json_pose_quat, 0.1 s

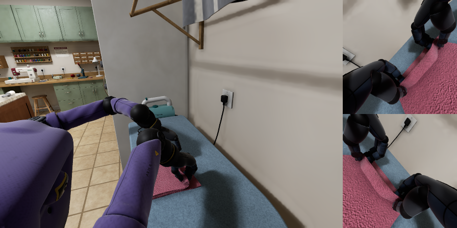R 650 -93 913, 5 0 -100, 97 24 5, 6, tips 18 30 104, 26 51 106, 7 51 106. L 646 49 913, 4 -1 -100, -98 20 -5, 5, tips 18 -31 104, 26 -52 106, 7 -52 106. Camera 508 -491 1295, 25 90 -36, 96 -28 -4
{"right": {"position": [0.650, -0.093, 0.913], "rotation": [0.021, 0.618, 0.786, 0.016], "gripper": 0.006, "thumb": [0.018, 0.030, 0.104], "index": [0.026, 0.051, 0.106], "middle": [0.007, 0.051, 0.106]}, "left": {"position": [0.646, 0.049, 0.913], "rotation": [0.015, -0.633, 0.774, -0.017], "gripper": 0.005, "thumb": [0.018, -0.031, 0.104], "index": [0.026, -0.052, 0.106], "middle": [0.007, -0.052, 0.106]}}

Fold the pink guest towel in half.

{"right": {"position": [0.664, -0.093, 0.913], "gripper": 0.025, "thumb": [0.017, 0.019, 0.105], "index": [0.026, 0.061, 0.106], "middle": [0.007, 0.060, 0.106]}, "left": {"position": [0.660, 0.049, 0.913], "rotation": [0.015, -0.632, 0.774, -0.018], "gripper": 0.026, "thumb": [0.017, -0.018, 0.106], "index": [0.026, -0.061, 0.106], "middle": [0.007, -0.061, 0.106]}}
